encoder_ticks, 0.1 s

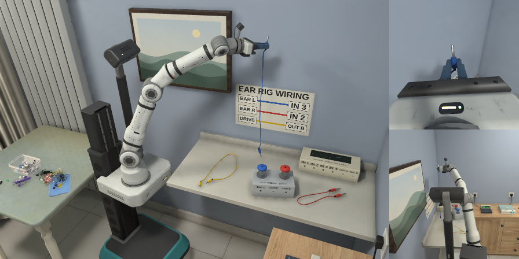R joints -33 18 47 32 38 -29, 599 438 673, 60 78 -15, 79 -61 0, 13. Torso joints 430. Base. Camera 1162 -927 1144, -50 69 -53, 83 56 -6
1672,2258,2579,2407,2486,1723,13,430,0,0,2048

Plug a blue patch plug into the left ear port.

1672,2234,2621,2431,2510,1691,0,430,0,0,2048
